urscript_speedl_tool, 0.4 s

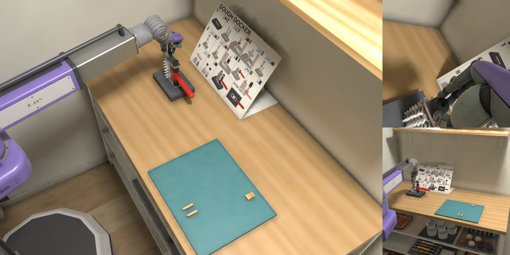R -87 1007 1206, 0 100 -1, 44 0 90, 17, tips 15 31 122, 23 64 123, 6 62 123, -8 29 65, -17 31 57. Base. Camera 1172, 0 78 63, 100 0 0

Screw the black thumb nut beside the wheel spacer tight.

speedl(in_tool([0.001, -0.001, -0.001, 0.01, 0.01, 1.43]), a=5)
rq_move(248)
set_thumb([0.000, 0.000, 0.000])
set_index([0.000, 0.000, 0.000])
set_middle([0.000, 0.000, 0.000])
set_ring([0.000, 0.000, 0.000])
set_little([0.000, 0.000, 0.000])
set_base([0.000, 0.000, 0.000])
